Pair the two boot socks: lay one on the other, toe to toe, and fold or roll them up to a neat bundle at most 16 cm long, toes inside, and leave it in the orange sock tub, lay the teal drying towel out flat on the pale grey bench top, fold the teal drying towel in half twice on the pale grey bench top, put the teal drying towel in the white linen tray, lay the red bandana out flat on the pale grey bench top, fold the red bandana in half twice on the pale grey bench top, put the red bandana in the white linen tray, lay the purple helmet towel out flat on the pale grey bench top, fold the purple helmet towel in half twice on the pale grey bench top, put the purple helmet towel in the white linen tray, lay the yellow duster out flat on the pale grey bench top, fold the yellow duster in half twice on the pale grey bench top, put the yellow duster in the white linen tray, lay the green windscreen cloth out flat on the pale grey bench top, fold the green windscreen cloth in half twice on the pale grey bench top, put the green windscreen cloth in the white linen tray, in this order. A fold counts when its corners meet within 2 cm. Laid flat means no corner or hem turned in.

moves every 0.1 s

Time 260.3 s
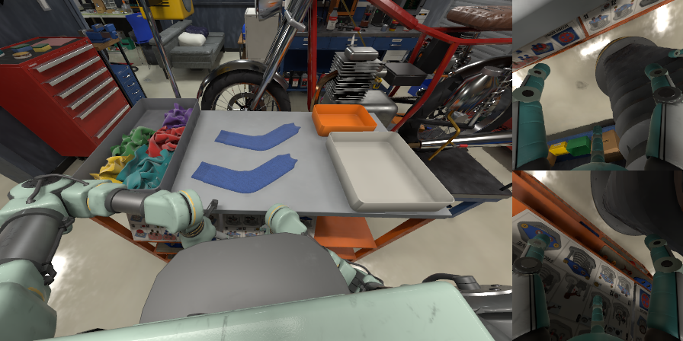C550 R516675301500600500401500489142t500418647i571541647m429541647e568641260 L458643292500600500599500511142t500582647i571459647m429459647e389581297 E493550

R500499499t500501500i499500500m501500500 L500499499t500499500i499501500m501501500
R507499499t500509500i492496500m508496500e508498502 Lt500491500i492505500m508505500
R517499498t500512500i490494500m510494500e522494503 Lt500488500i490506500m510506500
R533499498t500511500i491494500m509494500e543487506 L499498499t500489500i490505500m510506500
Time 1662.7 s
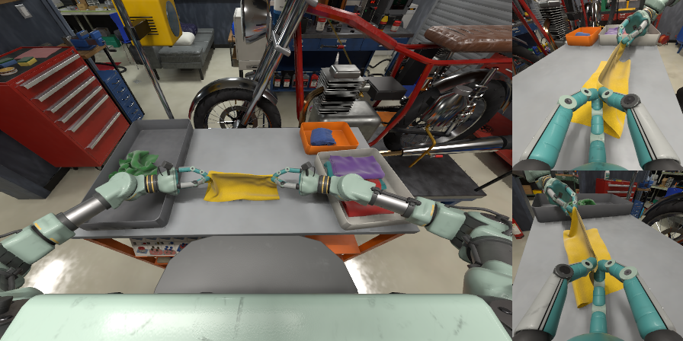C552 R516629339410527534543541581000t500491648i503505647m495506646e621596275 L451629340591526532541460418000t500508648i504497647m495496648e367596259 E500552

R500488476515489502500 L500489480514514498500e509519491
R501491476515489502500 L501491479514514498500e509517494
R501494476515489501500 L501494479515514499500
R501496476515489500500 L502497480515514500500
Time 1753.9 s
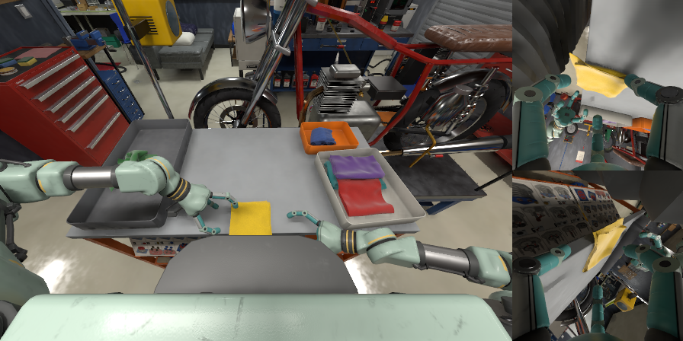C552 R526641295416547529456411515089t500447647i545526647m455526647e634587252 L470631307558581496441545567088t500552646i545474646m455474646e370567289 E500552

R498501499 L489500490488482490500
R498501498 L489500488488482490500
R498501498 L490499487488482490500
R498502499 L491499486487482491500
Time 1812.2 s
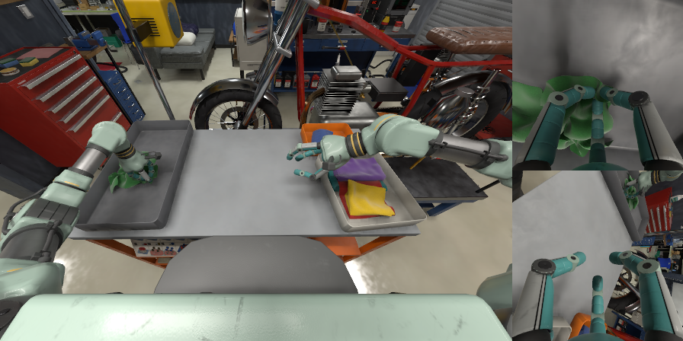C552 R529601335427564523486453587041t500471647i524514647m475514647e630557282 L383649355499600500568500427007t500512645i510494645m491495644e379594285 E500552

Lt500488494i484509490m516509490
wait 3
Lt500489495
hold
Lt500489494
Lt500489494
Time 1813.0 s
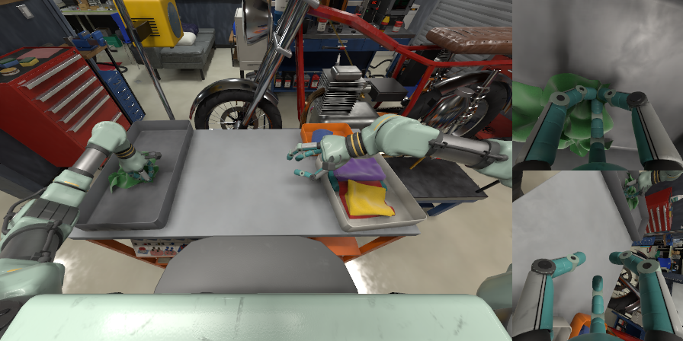C552 R529601335427564523486453587041t500471647i524514647m475514647e630557282 L383649355499600500568500427003t500509644i509495644m493495644e379594285 E500552

Li484508490
hold
hold
Lt500495500i495502500m504503500
hold
Lt500495500
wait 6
L500494498
L501487498
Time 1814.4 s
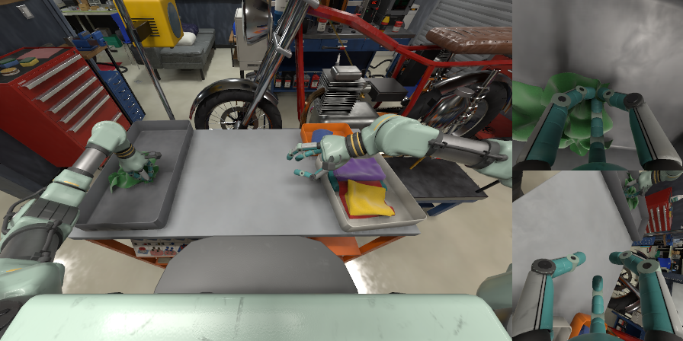C552 R529601335427564523486453587041t500471647i524514647m475514647e630557282 L382649355499600500568500427004t500509646i509494647m492494647e379594285 E500552

L500477499
L500469499501500501500
L501466499503502503500
L501466498504503505500
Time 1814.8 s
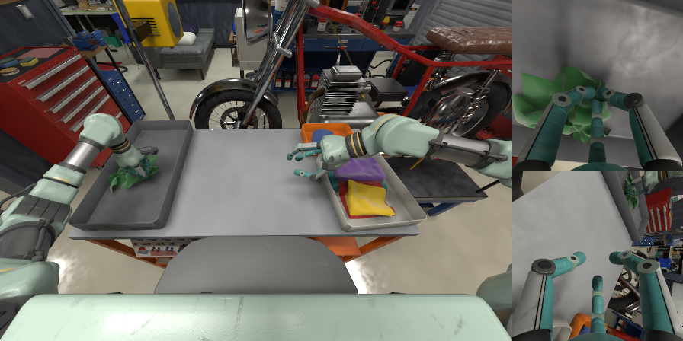C552 R529601335427564523486453587041t500471647i524514647m475514647e630557282 L383641355498600501568502427004t500509647i509494647m492494646e377590285 E500552

L501465498505505506500
L501465498506505506500
L500465498506505507500
L500465498506505507500
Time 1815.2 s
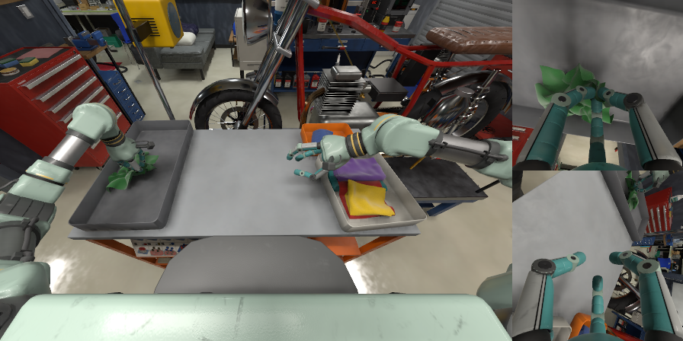C552 R529601335427564523486453587041t500471647i524514647m475514647e630557282 L382631355492599506564510424004t500509647i509494647m492494646e373585283 E500552

L499465498506505507500e495489500
L499466499506506507500
L499471499505505506500
L499477500504503505500
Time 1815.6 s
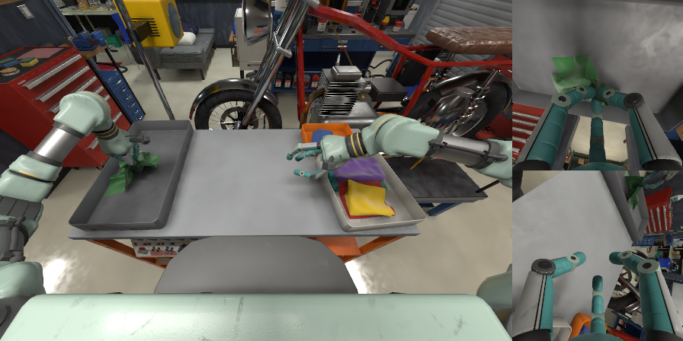C552 R529601335427564523486453587041t500471647i524514647m475514647e630557282 L382620355485598514558520421004t500509647i509494647m492494646e370582282 E500552

L500486499
L500492500501501501500
L500497499
hold
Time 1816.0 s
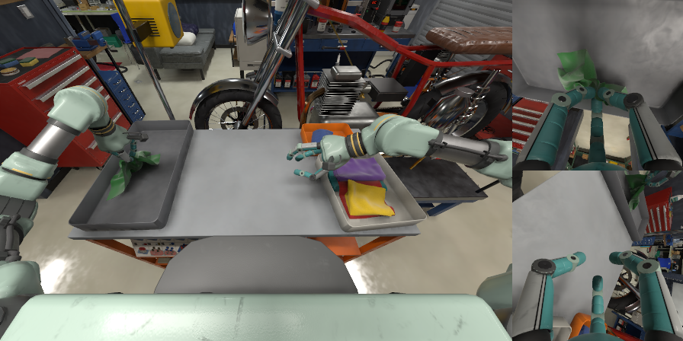C552 R529601335427564523486453587041t500471647i524514647m475514647e630557282 L382616356482597517556524421004t500509647i509494647m492494646e370580282 E500552

hold
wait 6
L500489498501501501500
L498478497503503502500
L496463496505506503500
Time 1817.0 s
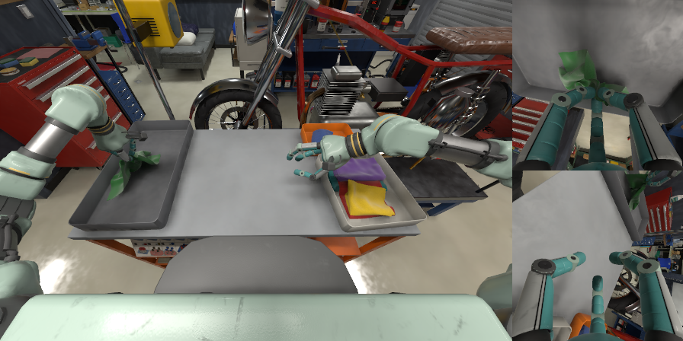C552 R529601335427564523486453587041t500471647i524514647m475514647e630557282 L382614355482597518555525420004t500509647i509494647m492494646e369579282 E500552

L495453495507507504500
L496446496507508504500e493479498
L497444497507508504500e494479500
L498443498507509504500e496479502
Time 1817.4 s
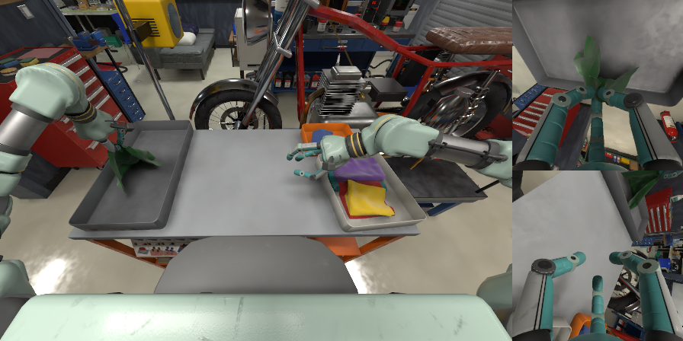C552 R529601335427564523486453587041t500471647i524514647m475514647e630558282 L380598355480594527547533418004t500509647i509494647m492494646e366572281 E500552

L499444498507509504500
L500444497507510504500
L500444497507510504500
L502445496507511504500
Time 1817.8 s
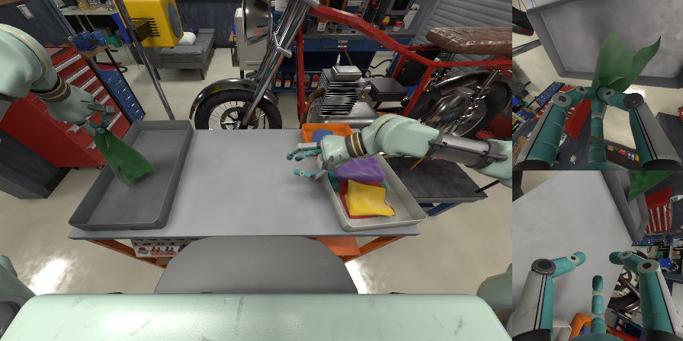C552 R529601335427564523486453587041t500471647i524514647m475514647e630557282 L379580355479591536536542417004t500509647i509494647m492494646e364564280 E500552

L504444497507511504500
L506444496507511504500e498468501
L507444495507511504500
L508444495507511505500
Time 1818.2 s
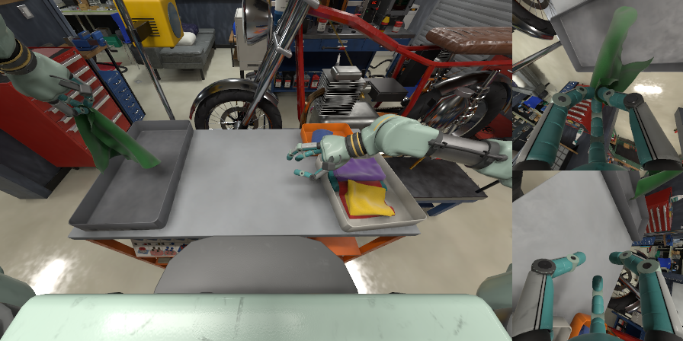C552 R529601335427564523486453587041t500471647i524514647m475514647e630558282 L381563354480587546523550416004t500509647i509494647m492494646e363554280 E500552

L510445495507512505500e502470502
L516446495507513504500
L522448495506514503500m504504498
L530452495506514502500e508471508
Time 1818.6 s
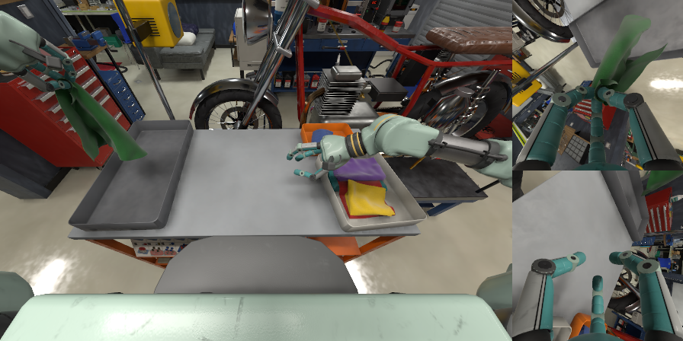C552 R529601335427564523486453587041t500471647i524514647m475514647e630557282 L385545354483582555509557418004t500509647i509494647m492494646e364544280 E500552

L536458496505513502500e510472510
L543464496505513502500e511472510
L547469497505513502500e513475513
R500499498503500503500 L550476497505513501500
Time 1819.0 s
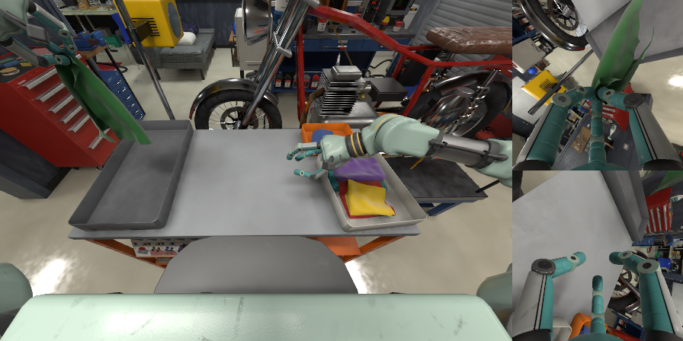C552 R529601335427564523486453587041t500471647i524514647m475514647e630557282 L398533353490578561496561421004t500509647i509494647m492494647e367535283 E500552

R500499498507500507500 L552483498504512500500
R501498496511499512500 L552489498503511499500
R501496496514499514500 L552492498502510498500
R502494495515499516500 L553494498502510497500e519494523
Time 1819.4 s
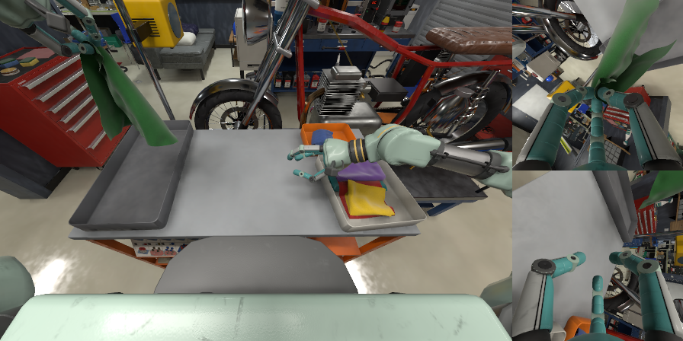C552 R529601335422557527489446583041t500471647i525514647m475514647e632561277 L413529353497576565487564424004t500509647i509494647m492494647e371530288 E500552

R501494495515499516500 L553496498502510497500e521496524
R501494495515499516500 L554497498502510497500e522497525
R499494496515499516500 L554498498502509497500e524497525
R497493498516499516500 L555499497501508496500e526496525
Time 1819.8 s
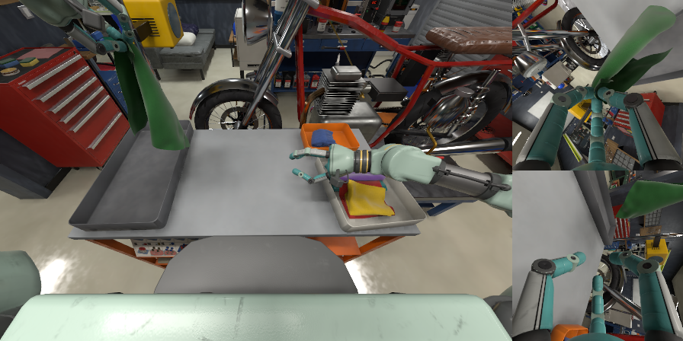C552 R529598334412534534501430572041t500471647i525514647m475514647e634568270 L432527353508575566480566428004t500509647i509494647m492494647e378528295 E500552

R494493499517499517500 L554499497500507496500e527496525
R489493500517499517500 L554499497500507495500
R485493500517499517500 L553499497500507496500
R481492501517500517500 L553500497500507495500
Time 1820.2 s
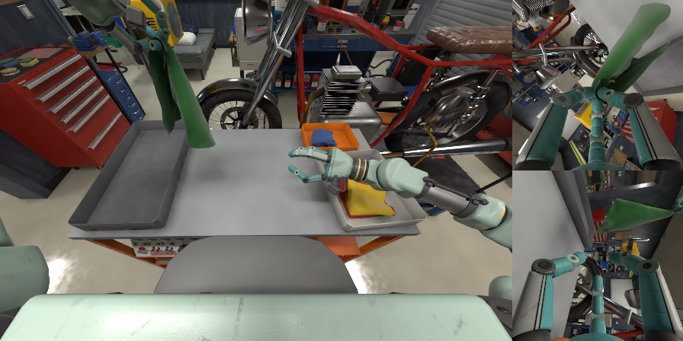C552 R526596334408514537512421560041t500471647i525514647m475514647e631584265 L448527353515574566478567429004t500509647i509494647m492494647e386526302 E500552

R479492501516500517500e463574489 L550502497500506496500e531499523
R480492501514500515500e462564491 L543502497500505496500e527502521
R484494501511500511500e467550493 L533502497500504497500e522503517
L519500497
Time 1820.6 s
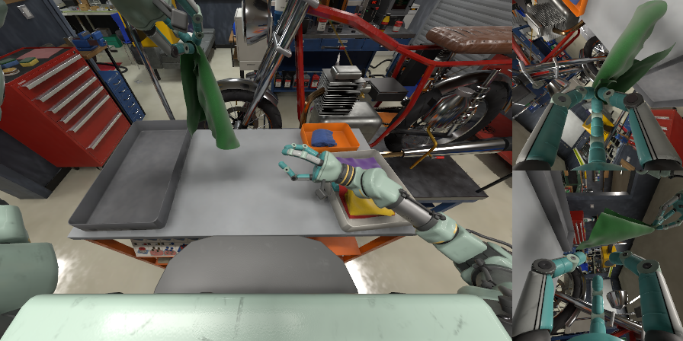C552 R520593335407491537526415546041t500471647i525514647m475514647e621605261 L464528352522573564476568431004t500509647i509494647m492494647e395525308 E500552

R495497499503500503500
R498498499 L502499498
hold
hold
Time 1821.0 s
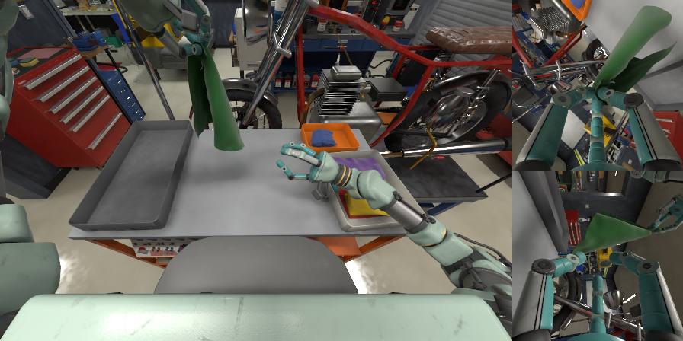C552 R518593335408486536530415542041t500471647i525514647m475514647e618609261 L468529352524573564476568431004t500509647i509494647m492494647e397525309 E500552

hold
hold
hold
L498499498
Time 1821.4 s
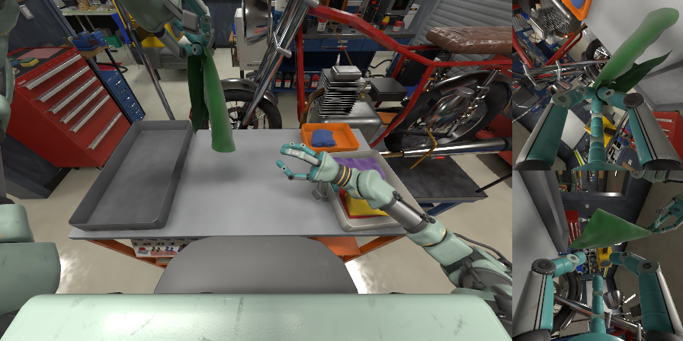C552 R518593335408486536530415543041t500471647i525514647m475514647e618609261 L468529352524573564476568431004t500509647i509494647m492494647e397525309 E500552

L497499498
hold
hold
hold
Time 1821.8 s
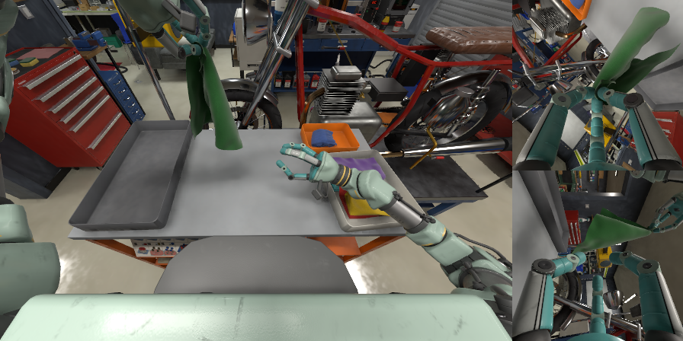C552 R518593335408486536530415543041t500471647i525514647m475514647e618609261 L468529352524573564476568431004t500509647i509494647m492494647e396525309 E500552

hold
hold
hold
hold
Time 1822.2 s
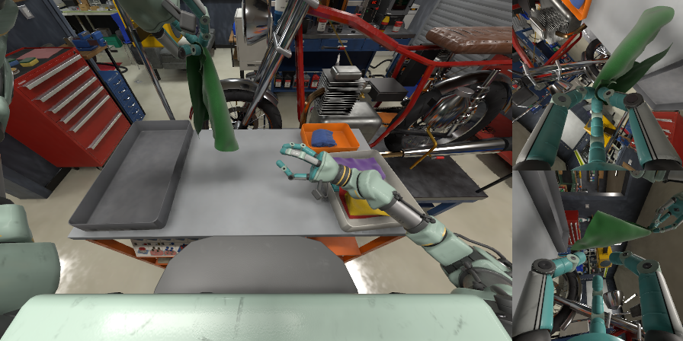C552 R518593335408486536530415543041t500471647i525514647m475514647e618609261 L468529352524573564476568431004t500509647i509494647m492494647e396525309 E500552

hold
hold
hold
hold
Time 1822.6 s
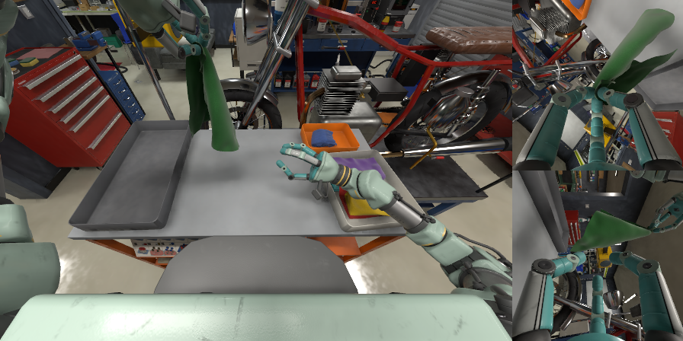C552 R518593335408486536530415543041t500471647i525514647m475514647e618609261 L468529352524573564476568431004t500509647i509494647m492494647e396525309 E500552

hold
hold
hold
hold
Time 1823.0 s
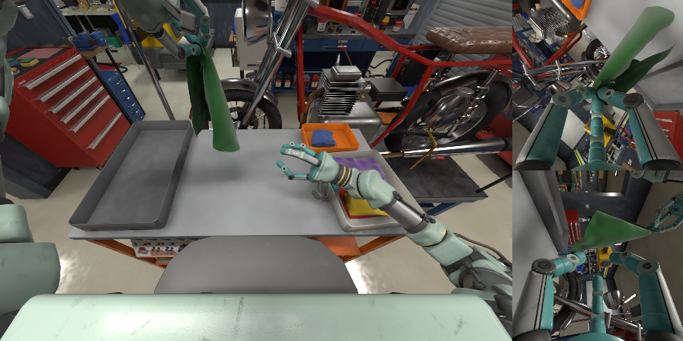C552 R518593335408486536530415543041t500471647i525514647m475514647e618609261 L468529352524573564476568431004t500509647i509494647m492494647e396525309 E500552

hold
hold
hold
hold
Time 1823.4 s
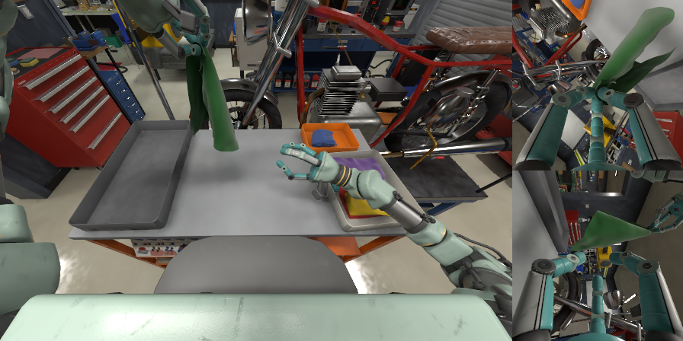C552 R518593335408486536530415543041t500471647i525514647m475514647e618609261 L468529352524573564476568431004t500509647i509494647m492494647e396525309 E500552

hold
hold
hold
hold
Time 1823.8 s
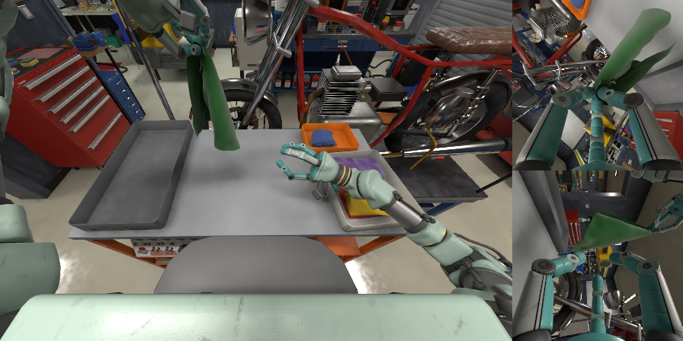C552 R518593335408486536530415543041t500471647i525514647m475514647e618609261 L468529352524573564476568431004t500509647i509494647m492494647e396525309 E500552

hold
hold
hold
hold
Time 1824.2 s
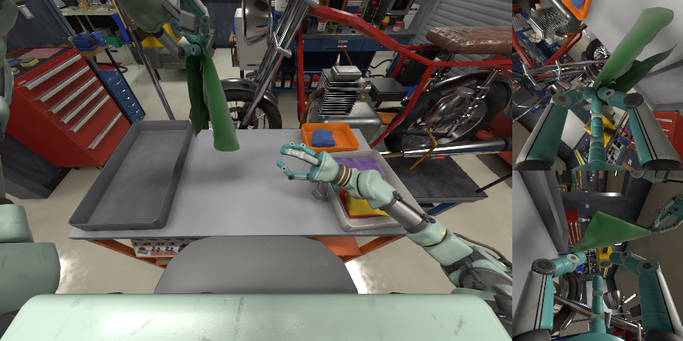C552 R518593335408486536530415543041t500471647i525514647m475514647e618609261 L468529352524573564476568431004t500509647i509494647m492494647e396525309 E500552

hold
hold
hold
hold
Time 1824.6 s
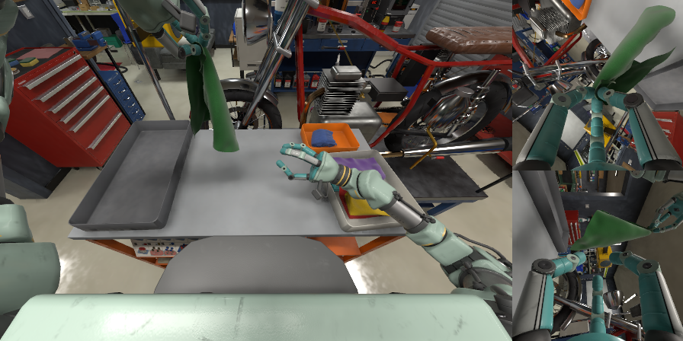C552 R518593335408486536530415543041t500471647i525514647m475514647e618609261 L468529352524573564476568431004t500509647i509494647m492494647e396525309 E500552

hold
hold
hold
hold
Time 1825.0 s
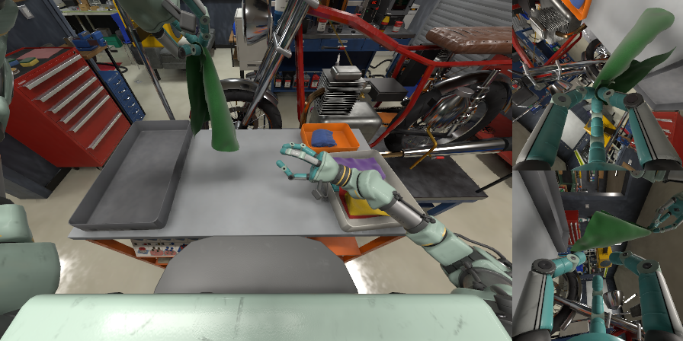C552 R518593335408486536530415543041t500471647i525514647m475514647e618609261 L468529352524573564476568431004t500509647i509494647m492494647e396525309 E500552

hold
hold
hold
hold
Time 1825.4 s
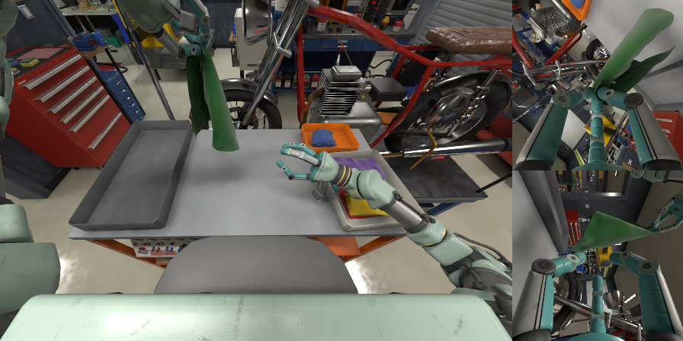C552 R518593335408486536530415543041t500471647i525514647m475514647e618609261 L468529352524573564476568431004t500509647i509494647m492494647e396525309 E500552

hold
hold
hold
hold
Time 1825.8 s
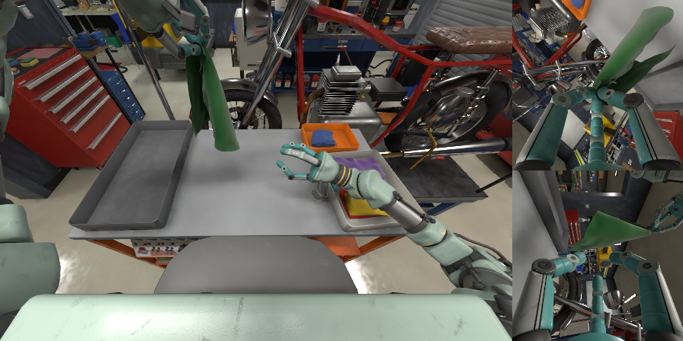C552 R518593335408486536530415543041t500471647i525514647m475514647e618609261 L468529352524573564476568431004t500509647i509494647m492494647e396525309 E500552

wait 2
R497497498500501500500 L499498501500496498500
R495495498500502500500 L499499503499492496500
R491492498500503500500 L500499507499487493500
R489491499500503499500 L500499508499484491500
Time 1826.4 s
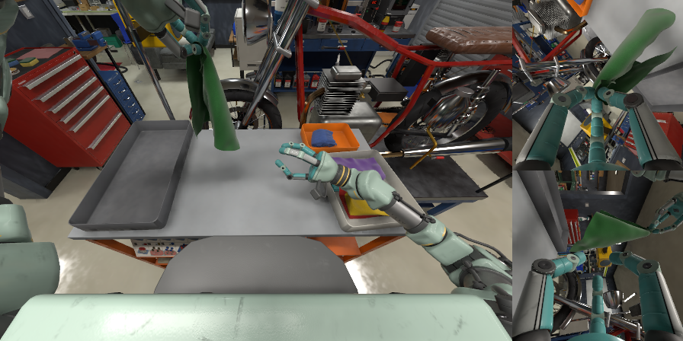C552 R517592335408486538531415542041t500471647i525514647m475514647e618608261 L468529353522573565483568429004t500509647i509494647m492494647e397524309 E500552

R487490499500504499500 L501498510499481489500
R487490499500504499500 L502499510498480489500e508495503
R487490498500504499500 L502499510498480489500
R488491497500504499500 L501499510498480489500
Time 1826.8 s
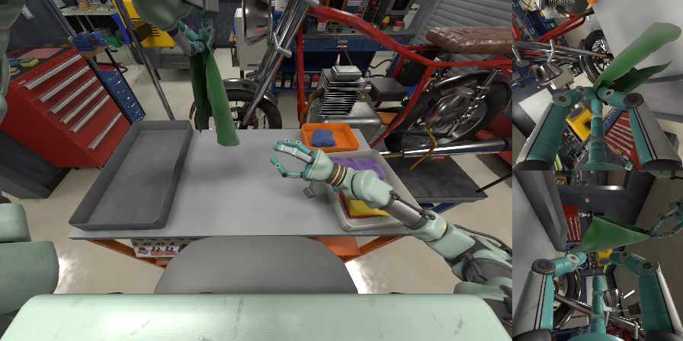C552 R513589335410487542532414541041t500471647i525514647m475514647e620604266 L468529357517572567507567426004t500509647i509494647m492494647e399522309 E500552

R488491497500504499500 L500498511498480489500
R488490497500504500500 L500499511498480488500
R487490498500504500500 L501499511499480488500
R487490498500504499500 L501500510499480488500
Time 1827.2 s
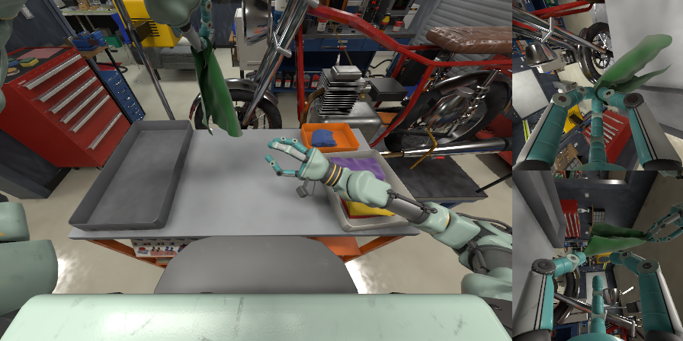C552 R509586335412487546533414539041t500471647i525514647m475514647e621597272 L468529361511572569532563429004t500509647i509494647m492494647e401518309 E500552

R487490498500504499500 L501501510499481488500
R488491498499504499500 L500501510500481487500e509498504
R488491498499504499500 L500501509500481487500e509499504
R488491499499504499500 L500501509500481487500e510498504
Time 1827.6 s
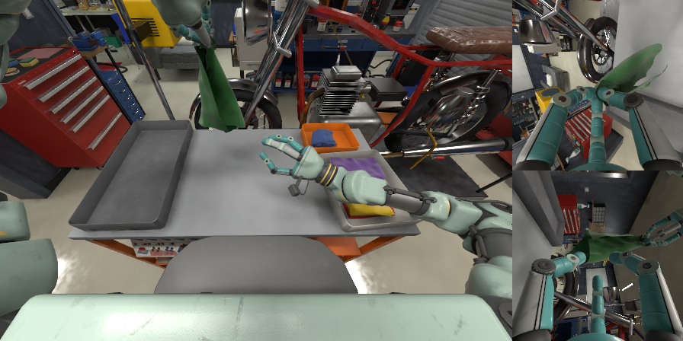C552 R506584335414488550534414539041t500471647i525514647m475514647e621589280 L468530364505571570555556438004t500509647i509494647m492494647e403516310 E500552

R487491498500504499500 L500501509499480487500e510496503
R488492498500504499500 L501501509499481488500
R490494498 L501500507499484490500
R492495498500503499500 L501500506500488492500
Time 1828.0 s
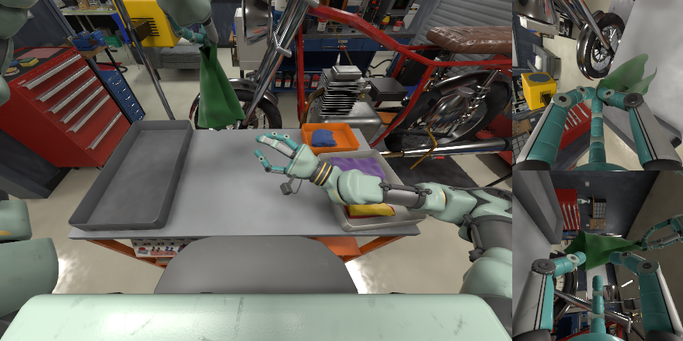C552 R502581335416489553535414537041t500471647i525514647m475514647e619585286 L469531367500572569574547451004t500509647i509494647m492494647e406514310 E500552

R495497498
hold
L499499499500499499500
hold
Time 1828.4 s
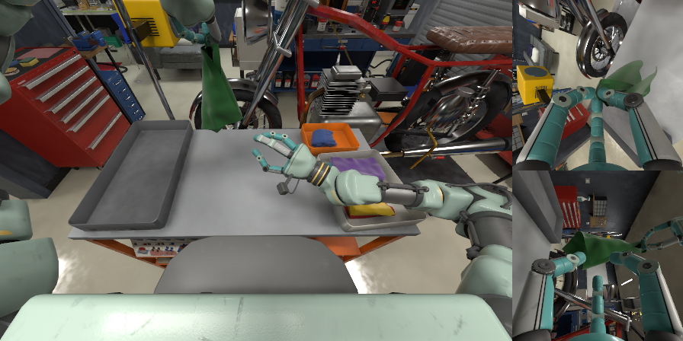C552 R501581335417489555535414537041t500471647i525514647m475514647e618585287 L469531369499572569579543456004t500509647i509494647m492494647e407514310 E500552

hold
hold
hold
hold
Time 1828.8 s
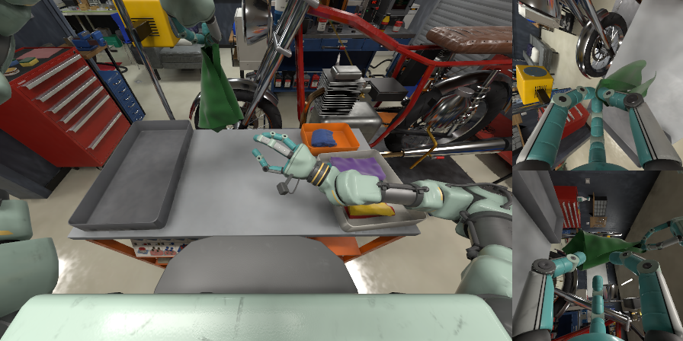C552 R501581335417489555535414537041t500471647i525514647m475514647e618585287 L469531369499572569579543456004t500509647i509494647m492494647e407514310 E500552

hold
hold
hold
hold
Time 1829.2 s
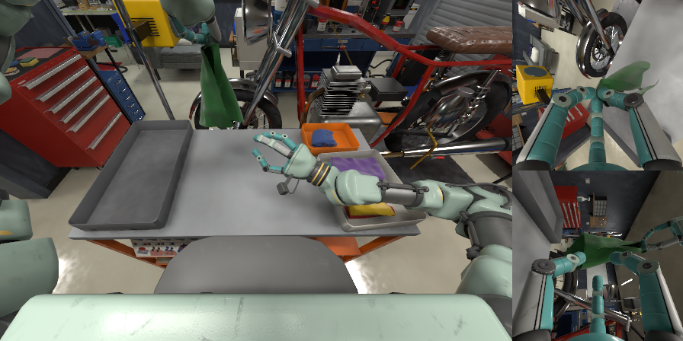C552 R501581335417489555535414537041t500471647i525514647m475514647e618585287 L469531369499572569579543456004t500509647i509494647m492494647e407514310 E500552

hold
hold
hold
hold
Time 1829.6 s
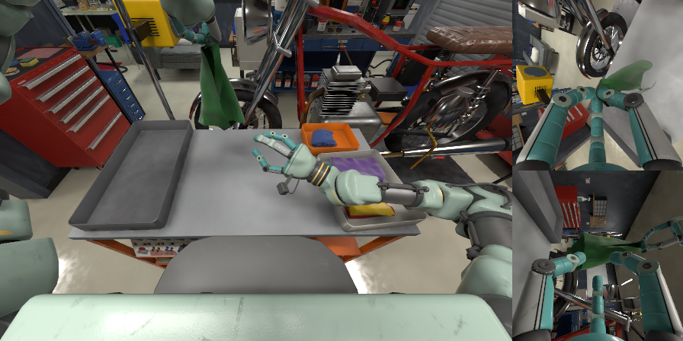C552 R501581335417489555535414537041t500471647i525514647m475514647e618585287 L469531369499572569579543456004t500509647i509494647m492494647e407514310 E500552

hold
hold
hold
hold
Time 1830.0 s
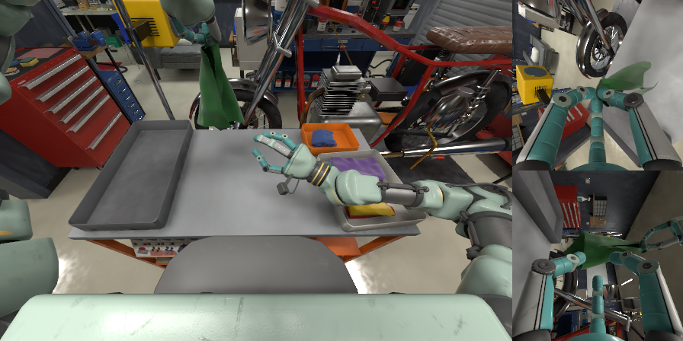C552 R501581335417489555535414537041t500471647i525514647m475514647e618585287 L469531369499572569579543456004t500509647i509494647m492494647e407514310 E500552

hold
hold
hold
hold
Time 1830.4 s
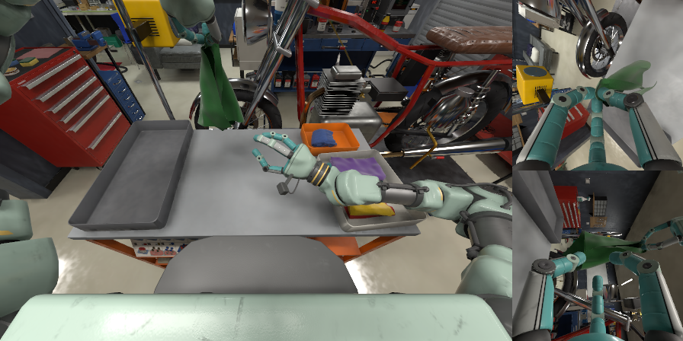C552 R501581335417489555535414537041t500471647i525514647m475514647e618585287 L469531369499572569579543456004t500509647i509494647m492494647e407514310 E500552

hold
hold
hold
hold
R496500509500497500500t500503499i496498499m503498499
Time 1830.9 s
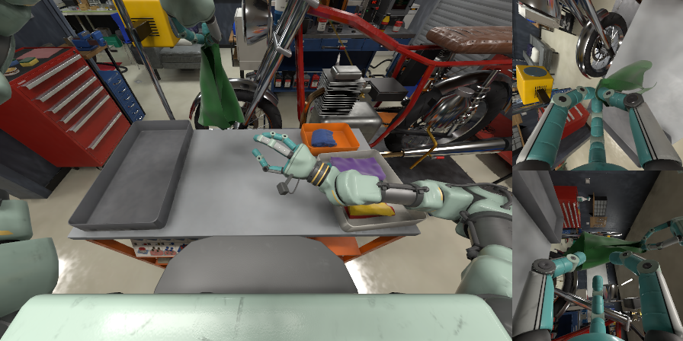C552 R501581335417489555535414537041t500471647i524514647m475514647e618585287 L469531369499572569579543456004t500509647i509494647m492494647e407514310 E500552

R491500520500493500500t500507498i491494497m509495497
R484502534500487500500t500503499i496497498m504498498
R478503543500483500500t500507498i491495496m509495497
R473505544500481500500t500498501i504502501m497502501
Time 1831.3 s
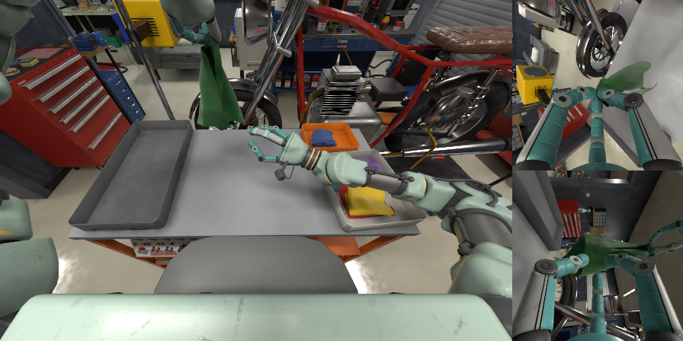C552 R496582345410489542530414541025t500478645i517510644m483510644e614587291 L469531369499572569579543456004t500509647i509494647m492494647e407514310 E500552

R471505539500480500500m496502502
R474503527500483500500
R479500517500486500500
R487498507i501501501 L499498497
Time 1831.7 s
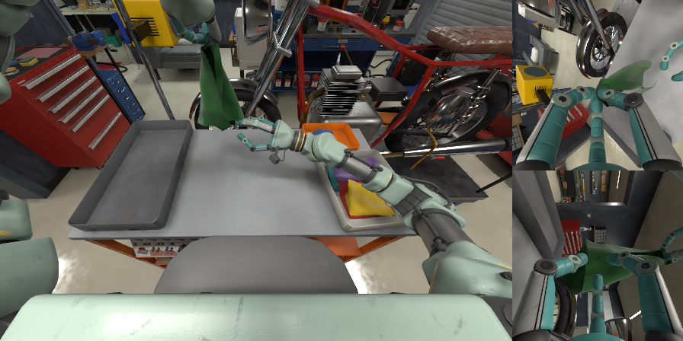C552 R488583354404489525522414546035t500474646i522512646m478513646e600599296 L469531368499572569579543456004t500509647i509494647m492494647e407513310 E500552

hold
hold
hold
hold
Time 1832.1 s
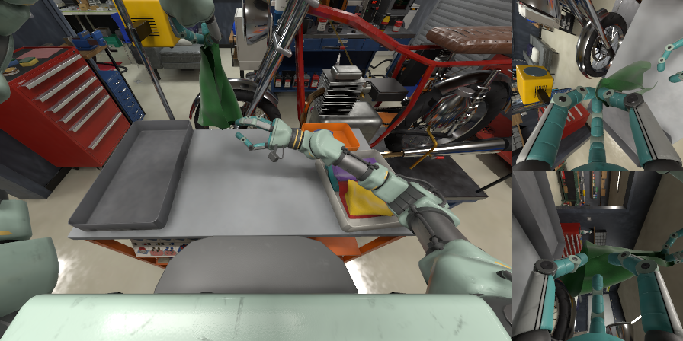C552 R487583355403489523521414547036t500474646i523513647m478513646e598599297 L469531368499572569579543456004t500509647i509494647m492494647e407513310 E500552

hold
hold
hold
R492498500500498500500
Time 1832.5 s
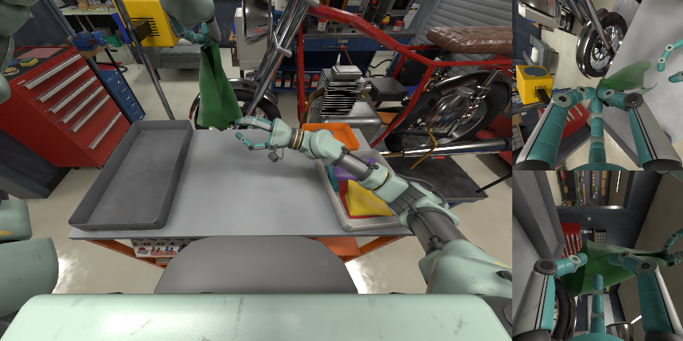C552 R487583355403489523521414547036t500474646i523513647m478513646e598599297 L469531368499572569579543456004t500509647i509494647m492494647e407513310 E500552

R485497502500497500500
R478497503
R476498503500498500500
R475499502
